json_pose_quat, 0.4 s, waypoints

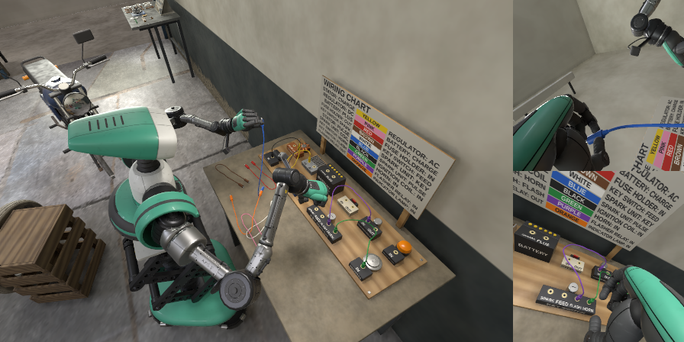R 529 -319 224, 2 9 -100, 96 -26 0, 15, tips 18 26 106, 17 67 108, 6 44 74, -10 40 66, -21 39 60. L 520 1 368, 91 -42 -2, 25 59 -76, 0, tips 18 -36 105, 19 -57 107, 7 -45 62, -10 -43 56, -22 -42 51. Base. Camera 153 -768 984, 26 65 -72, 89 -45 -8
{"right": {"position": [0.529, -0.319, 0.224], "rotation": [0.028, -0.794, -0.606, -0.034], "gripper": 0.015, "thumb": [0.018, 0.026, 0.106], "index": [0.017, 0.067, 0.108], "middle": [0.006, 0.044, 0.074], "ring": [-0.010, 0.040, 0.066], "little": [-0.021, 0.039, 0.060]}, "left": {"position": [0.520, 0.001, 0.368], "rotation": [0.557, -0.155, 0.698, -0.424], "gripper": 0.000, "thumb": [0.018, -0.036, 0.105], "index": [0.019, -0.057, 0.107], "middle": [0.007, -0.045, 0.062], "ring": [-0.010, -0.043, 0.056], "little": [-0.022, -0.042, 0.051]}, "base": [0.000, 0.000, 0.000]}

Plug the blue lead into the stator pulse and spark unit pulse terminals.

{"right": {"position": [0.529, -0.319, 0.223], "gripper": 0.014, "thumb": [0.018, 0.026, 0.107], "ring": [-0.010, 0.040, 0.067]}, "left": {"position": [0.521, 0.002, 0.374], "rotation": [0.560, -0.155, 0.692, -0.429], "thumb": [0.019, -0.050, 0.096], "index": [0.023, -0.040, 0.095], "little": [-0.021, -0.042, 0.051]}}
